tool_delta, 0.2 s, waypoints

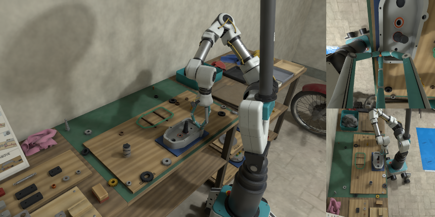R 219 790 1007, 3 100 -2, -23 3 97, 5, tips 0 -10 198, 7 4 198, -7 5 198. Base. Camera 872, 2 56 83, 100 -3 0

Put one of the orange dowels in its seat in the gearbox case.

R499500502500500500495t500508497i487493495m513492495 B500500500
